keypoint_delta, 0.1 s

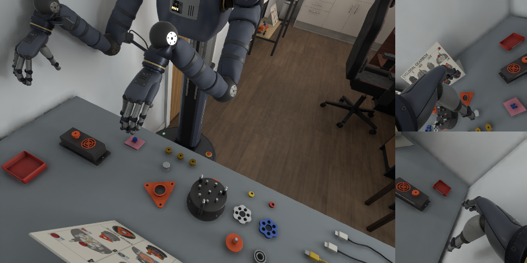R -479 469 681, 0 100 0, -44 0 -90, 96, tips 15 -12 123, 21 106 124, 4 106 125, -13 107 122, -28 104 102. L -115 433 478, 0 100 0, 44 0 90, 96, tips 15 12 123, 21 -106 124, 4 -106 125, -13 -107 122, -28 -104 102. Base. Camera 675, 9 70 70, 99 -13 0

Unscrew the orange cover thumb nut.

R500517500 L500500500500499501499499501
